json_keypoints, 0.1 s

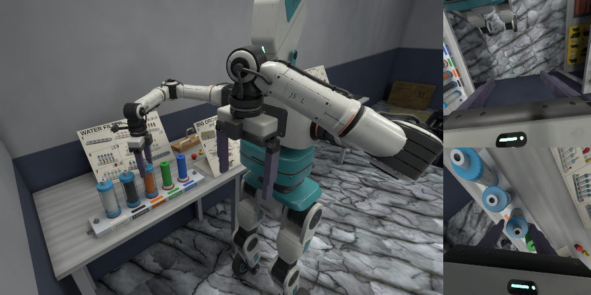R 435 -362 970, -1 0 -100, -70 -72 0, 71. L 406 170 1186, 0 0 -100, 0 100 0, 128. Base. Camera 737 473 1516, -58 -66 -48, -75 67 -2
{"right": {"points": [435.8, -361.6, 1089.7, 467.0, -329.0, 969.5, 403.3, -394.7, 970.0]}, "left": {"points": [406.0, 170.0, 1305.7, 406.0, 243.9, 1185.6, 406.0, 95.9, 1185.7]}, "base": [0.0, 0.0, 0.000]}

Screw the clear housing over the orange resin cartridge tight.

{"right": {"points": [435.7, -361.6, 1089.8, 451.3, -319.2, 969.6, 419.1, -404.8, 970.0]}, "left": {"points": [406.0, 169.9, 1305.6, 406.0, 243.8, 1185.6, 406.0, 95.8, 1185.7]}}
